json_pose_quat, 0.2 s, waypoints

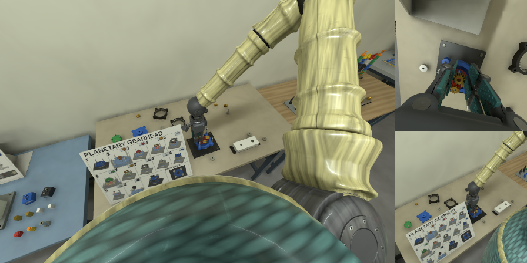R 557 -196 106, 0 0 -100, 100 -5 0, 26. Base. Head -21 53. Camera 120 -27 788, 55 -22 -80, -37 -93 0
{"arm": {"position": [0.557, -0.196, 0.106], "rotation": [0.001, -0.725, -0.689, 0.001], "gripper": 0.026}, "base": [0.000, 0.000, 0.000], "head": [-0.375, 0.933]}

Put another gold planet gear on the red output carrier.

{"arm": {"position": [0.557, -0.197, 0.098], "rotation": [0.000, -0.725, -0.689, 0.000], "gripper": 0.002}}
